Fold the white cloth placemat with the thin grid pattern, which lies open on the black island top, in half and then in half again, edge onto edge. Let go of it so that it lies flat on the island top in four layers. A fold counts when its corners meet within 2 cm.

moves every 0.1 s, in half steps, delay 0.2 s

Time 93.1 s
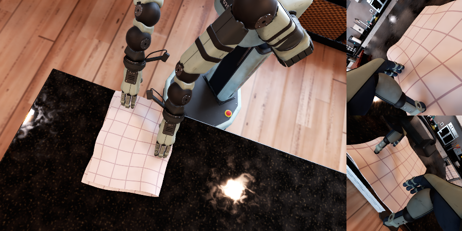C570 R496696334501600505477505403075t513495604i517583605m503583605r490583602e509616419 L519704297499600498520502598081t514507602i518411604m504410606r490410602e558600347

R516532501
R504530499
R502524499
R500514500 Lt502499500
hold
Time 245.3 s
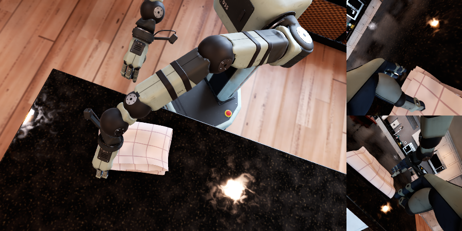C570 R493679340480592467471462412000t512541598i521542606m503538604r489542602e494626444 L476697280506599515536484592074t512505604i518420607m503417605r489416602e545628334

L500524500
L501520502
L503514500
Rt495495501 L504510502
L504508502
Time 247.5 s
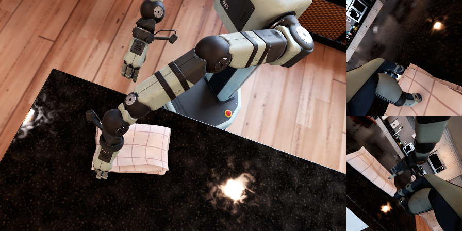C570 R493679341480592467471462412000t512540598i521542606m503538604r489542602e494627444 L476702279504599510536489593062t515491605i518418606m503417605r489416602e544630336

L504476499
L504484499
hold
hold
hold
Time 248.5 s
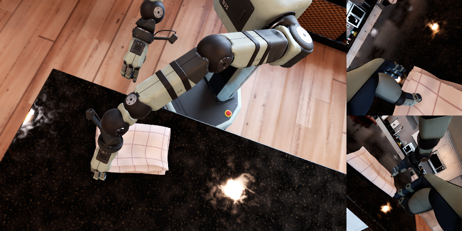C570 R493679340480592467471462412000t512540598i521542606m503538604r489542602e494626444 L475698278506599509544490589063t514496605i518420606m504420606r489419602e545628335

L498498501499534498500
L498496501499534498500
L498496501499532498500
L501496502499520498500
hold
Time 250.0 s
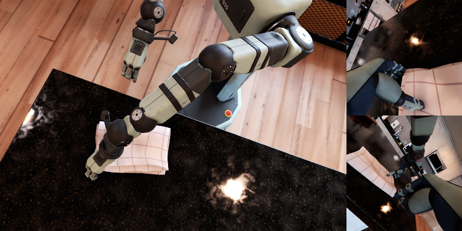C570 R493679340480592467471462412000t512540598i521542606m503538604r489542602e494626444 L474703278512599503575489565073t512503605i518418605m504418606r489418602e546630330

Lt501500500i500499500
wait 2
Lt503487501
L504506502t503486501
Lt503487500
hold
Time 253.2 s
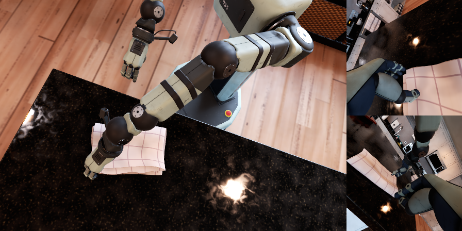C570 R493679341480592467471462412000t512540598i521542606m503538604r489542602e494626444 L474697278512599503575489566055t516484604i517417605m503418605r489418602e547627331

hold
L502500499496514498500t497507500i500501500m500501500r500501500
L501502494490528497500i500505500m500505500r500505500
L500504490489536496500i500508500m500508500r500508500
L498502491490536497500i500510500m500510500r500510500
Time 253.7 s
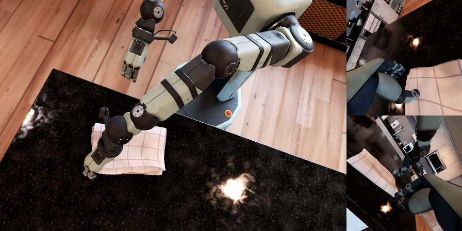C570 R493679341480592467471462412000t512540598i521542606m503538604r489542602e494626444 L474696278512599502577489563055t515485605i517417605m503418605r489418602e547627330

L498502491490536497500t500497500i500501500m500500499r500504500
L499502493489536496500t501484498i500506500m500502499r500502500
L499502493489536496500t500501500i500502500m500503500r500502500
L501502492490534497500i500504500r500503500
L501502492490534497500m500504501
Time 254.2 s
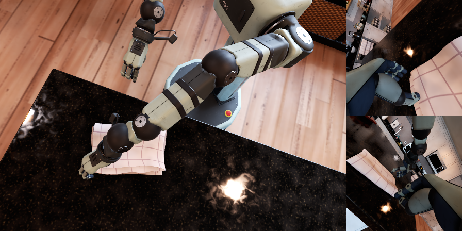C570 R493679340480592467471462412000t512540598i521542606m503538604r489542602e494626444 L472697274514598488593491536049t513486604i517426606m503425605r489427602e548631326

L499502493490536497500m500502500
L499504493489536496500e513562462
L501504494490534497500
L503502498493520498500
hold
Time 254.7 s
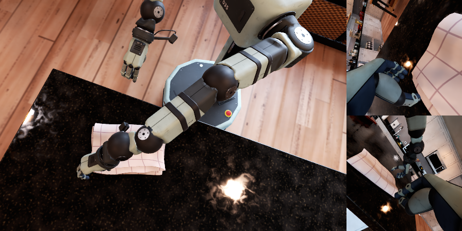C570 R493679340480592467471462412000t512540598i521542606m503538604r489542602e494626444 L471698271512596475599489505048t513491605i517430606m504431605r489430602e550640319

hold
hold
hold
L506508508501500502500
L507514509501500504500
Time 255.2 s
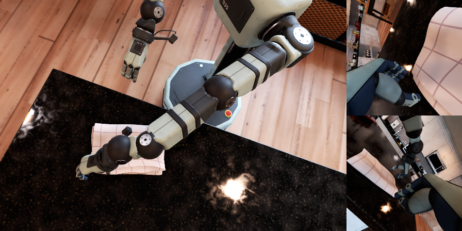C570 R493679340480592467471462412000t512540598i521542606m503538604r489542602e494626444 L471699270511595471599488497049t513491605i517430606m504431605r489430602e551644316

L507516509501500504500
L505510506e496496505
L505510506e498504501
L505508504
L505508504
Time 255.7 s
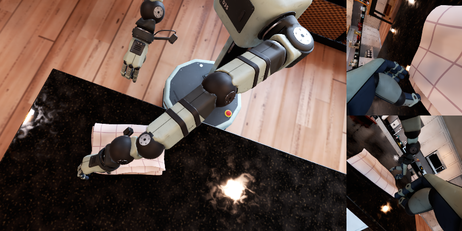C570 R493679340480592467471462412000t512540598i521542606m503538604r489542602e494626444 L471702271509596472599490497049t513491605i517430606m504431605r489430602e550642318

L505504504
hold
L505504504
Lt500499500i501501500
L505504504500500500500
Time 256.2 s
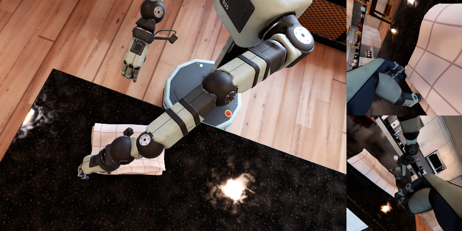C570 R493679341480592467471462412000t512540598i521542606m503538604r489542602e494626444 L471703271508596472599490497049t513491604i517430606m504431605r489430602e550642318

hold
hold
Lt500493500
Lt501486500
hold
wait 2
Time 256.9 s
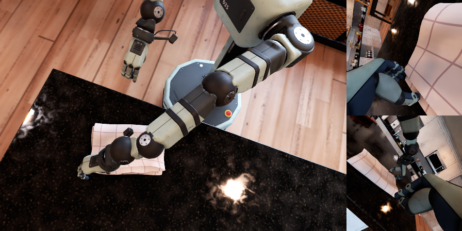C570 R493679341480592467471462412000t512540598i521542606m503538604r489542602e494626444 L471703271508596472600491497044t513487605i518431605m504431605r489430602e550642318

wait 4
L505500504
L505494504
L505490504
L505486506
L505482506
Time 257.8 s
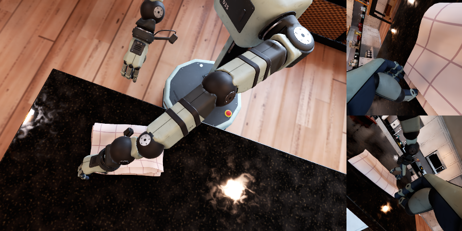C570 R493679340480592467471462412000t512540598i521542606m503538604r489542602e494626444 L471703271508596472599490497037t513480605i518430605m504431605r489430602e550642318

L505478506
L505476504
L505476504
L505484504
hold
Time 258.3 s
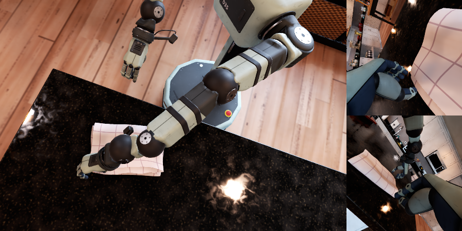C570 R493679340480592467471462412000t512540598i521542606m503538604r489542602e494626444 L471699271508596472599490497035t514478605i518431606m504431605r489430602e550639319

hold
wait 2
L505498506
hold
L505498506
hold
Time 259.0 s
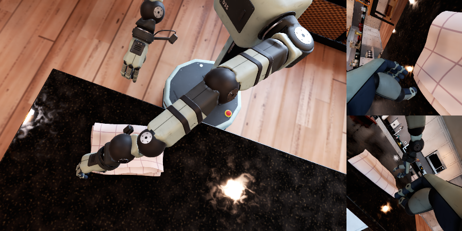C570 R493679340480592467471462412000t512540598i521542606m503538604r489542602e494626444 L471697271508596472599490497035t514478604i518431606m504431605r489430602e551638319

hold
hold
R504494505t495493502i500503501m500507503r500504502 L512478503t499511500i500502500m500502500r500502500
R505490509t495476505i502518503m498522505r499520504e498504507 L521456504t499515500i500498500m500499500r500499500
R504486512t494456504i502535502m497544504r498539502 L531442504500498500500t499516500i500494500m500495500r500495500
R504486512t497453501i501538499m500544500r499539499 L538446501501494502500t500514500i500491500m500491500r500491500
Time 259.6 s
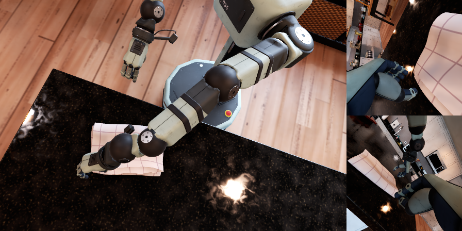C570 R493678341480592467471462412000t512540598i521544606m503539604r489544603e494626445 L472694271508596472599490497038t513482605i518432606m504431605r489431602e551636319

R505486509t501469497i498530496r502526497 L545458496502484503500t500512500i499490500m500489500r500489500
R505492506t502486498i498517496m502514497r502514497 L548474490505474506500t500512500i499489500m500489500r500489500
R504494505i497508497m501505498 L551482488506468508500t500511499i500491500m500489500r500491500
R502494506t502499501 L555482486506466508500t500509498i500492498m500491500r500493500
R502492506t502500501i498503499 L558482483505466506500r500495499
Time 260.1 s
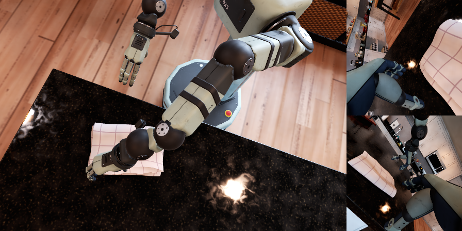C570 R494675343480592467471462412081t509490602i521585606m503588606r489588603e494625447 L483684269508597476599494510075t512504605i517416606m503418605r489417603e553619326

R502492506 L559482485505468506500
R504492505t502500500i499503499 L559484485505468506500
R504492505 L565488483506466508500
R504492505 L578494483506468505500
R503492508t501500501 L589498481506472505500e517476509
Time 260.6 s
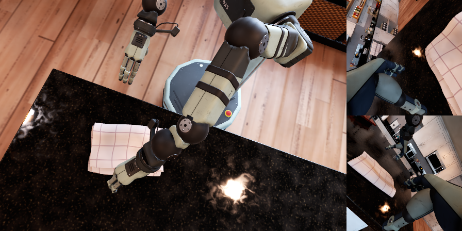C570 R494674344480592467471462412081t511490603i518589604m503589605r489590602e494624447 L498680265508598483592499540081t512511603i517414605m503411605r489411602e556608333

R503492508 L595502482506472505500
R503492508 L598504482505472504500
R503492508 L599506481507472502500
R503492508 L593506483507474502500
L560504489504482502500
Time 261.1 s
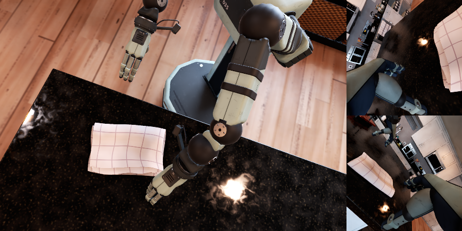C570 R494672345480592467471462412081t513490603i518589604m503589605r489590602e494623449 L521680260507599490578501563081t512511603i517414605m503411605r489410602e562601335

R502496503
hold
hold
hold
L502498503
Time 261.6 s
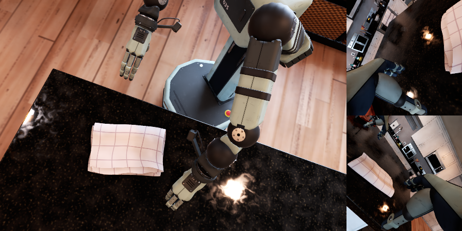C570 R494671345480592467471462412081t513490603i518589604m503589605r489590602e495622449 L531681258506600494571500570081t512511603i517414605m503411605r489410602e565598334

R503498500
hold
hold
hold
hold
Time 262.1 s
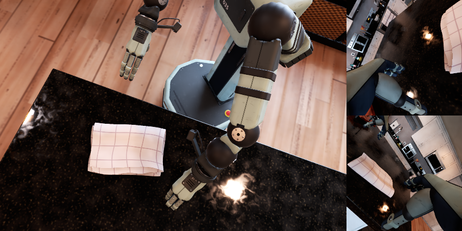C570 R495671345480592467471462412081t513490603i518589604m503589605r489590602e495622449 L531681258507600494571500570081t512511603i517414605m503411605r489410602e565598334

hold
hold
hold
hold
hold
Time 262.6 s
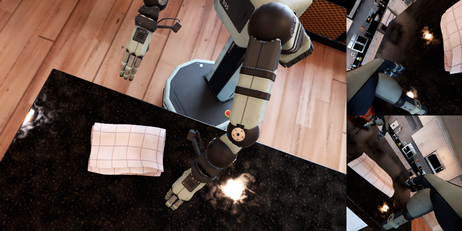C570 R494671345480592467471462412081t513490603i518589604m503589605r489590602e495622449 L531681258507600494571500570081t512511603i517413605m503411605r489410602e565598334

hold
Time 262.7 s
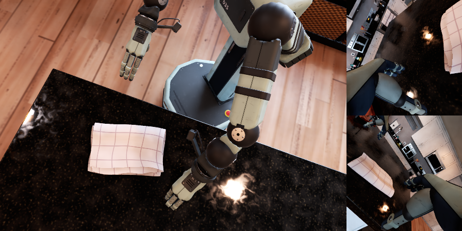C570 R494671345480592467471462412081t513490603i518589604m503589605r489590602e495622449 L531681258507600494571500570081t512511603i517413605m503411605r489410602e565598334

hold
hold
hold
hold
hold
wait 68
done
